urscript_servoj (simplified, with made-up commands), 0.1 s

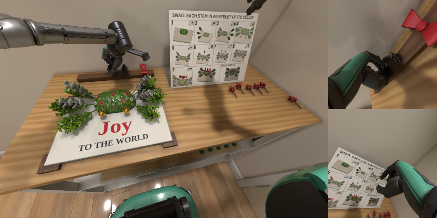R joints 150 79 -94 128 59 -87 63, 520 -327 1122, 47 -16 -87, 81 -31 50, 10, tips 15 29 124, 15 65 125, 6 44 74, -10 40 66, -21 39 59. L joints 121 7 -118 63 67 -73 52, 714 90 841, 1 49 -87, -100 2 0, 28, tips 16 -25 124, 24 -67 125, 6 -69 125, -10 -40 63, -21 -39 57. Torso joints 131. Base. Head -14 36. Camera 204 -21 1157, 59 -20 -78, -23 -97 7
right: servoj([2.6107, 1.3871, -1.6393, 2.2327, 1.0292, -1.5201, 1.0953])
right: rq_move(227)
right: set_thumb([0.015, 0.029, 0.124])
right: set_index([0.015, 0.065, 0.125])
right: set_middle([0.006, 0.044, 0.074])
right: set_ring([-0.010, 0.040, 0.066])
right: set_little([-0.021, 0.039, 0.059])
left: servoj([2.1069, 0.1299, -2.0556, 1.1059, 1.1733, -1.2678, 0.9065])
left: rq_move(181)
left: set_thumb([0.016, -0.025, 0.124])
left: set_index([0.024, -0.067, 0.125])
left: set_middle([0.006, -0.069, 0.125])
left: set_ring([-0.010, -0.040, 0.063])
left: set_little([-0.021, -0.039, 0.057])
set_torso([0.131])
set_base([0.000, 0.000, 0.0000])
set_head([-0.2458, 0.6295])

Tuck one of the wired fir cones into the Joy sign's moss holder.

right: set_middle([0.007, 0.043, 0.074])
right: set_ring([-0.010, 0.040, 0.065])
left: servoj([2.1140, 0.1314, -2.0494, 1.1056, 1.1768, -1.2740, 0.8988])
left: rq_move(221)
left: set_thumb([0.017, -0.040, 0.120])
left: set_index([0.023, -0.060, 0.123])
left: set_middle([0.006, -0.060, 0.122])
left: set_ring([-0.010, -0.040, 0.061])
left: set_little([-0.020, -0.039, 0.054])
set_head([-0.2475, 0.6295])
